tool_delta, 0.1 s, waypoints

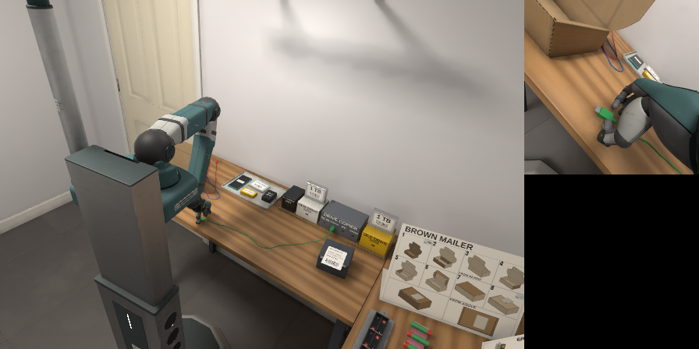R -214 998 1143, -5 100 2, 39 0 92, 16, tips 17 25 106, 17 69 108, 6 44 74. Base. Camera 1005, 3 54 84, 100 -6 0

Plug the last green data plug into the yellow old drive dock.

R499500510500500500493t500505500i500495500m500500500 B500500500
